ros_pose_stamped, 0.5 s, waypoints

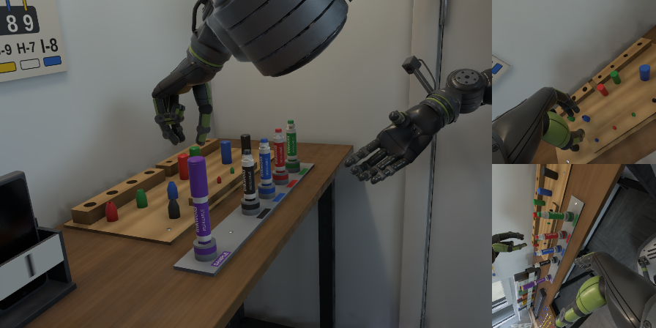R 233 113 833, -6 100 8, 61 10 -79, 96, tips 15 -12 123, 21 106 124, 4 106 125, -13 107 122, -28 104 102. L 458 325 859, 0 1 -100, -95 -30 0, 30, tips 15 -24 125, 24 -70 126, 6 -70 125, -10 -41 66, -21 -39 60. Camera -161 775 1045, 70 -65 -30, -70 -71 -6
right_pose: {position: {x: 0.2325, y: 0.1133, z: 0.8330}, orientation: {x: -0.636, y: -0.239, z: -0.217, w: 0.701}}
right_gripper: {position: 0.0960}
right_thumb: {thumb_x: 0.0150, thumb_y: -0.0120, thumb_z: 0.1231}
right_index: {index_x: 0.0211, index_y: 0.1057, index_z: 0.1242}
right_middle: {middle_x: 0.0040, middle_y: 0.1062, middle_z: 0.1253}
right_ring: {ring_x: -0.0125, ring_y: 0.1067, ring_z: 0.1216}
right_little: {little_x: -0.0281, little_y: 0.1044, little_z: 0.1022}
left_pose: {position: {x: 0.4576, y: 0.3254, z: 0.8588}, orientation: {x: -0.807, y: 0.591, z: 0.002, w: 0.003}}
left_gripper: {position: 0.0305}
left_thumb: {thumb_x: 0.0148, thumb_y: -0.0244, thumb_z: 0.1245}
left_index: {index_x: 0.0237, index_y: -0.0697, index_z: 0.1257}
left_middle: {middle_x: 0.0064, middle_y: -0.0700, middle_z: 0.1254}
left_ring: {ring_x: -0.0098, ring_y: -0.0406, ring_z: 0.0658}
left_little: {little_x: -0.0210, little_y: -0.0387, little_z: 0.0600}

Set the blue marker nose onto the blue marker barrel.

right_pose: {position: {x: 0.2327, y: 0.1133, z: 0.8329}, orientation: {x: -0.636, y: -0.239, z: -0.217, w: 0.701}}
right_thumb: {thumb_x: 0.0149, thumb_y: -0.0119, thumb_z: 0.1231}
left_pose: {position: {x: 0.4885, y: 0.3510, z: 0.8126}, orientation: {x: -0.787, y: 0.617, z: 0.002, w: 0.002}}
left_thumb: {thumb_x: 0.0148, thumb_y: -0.0240, thumb_z: 0.1244}
left_middle: {middle_x: 0.0064, middle_y: -0.0699, middle_z: 0.1254}
left_ring: {ring_x: -0.0098, ring_y: -0.0407, ring_z: 0.0656}
left_little: {little_x: -0.0208, little_y: -0.0386, little_z: 0.0600}
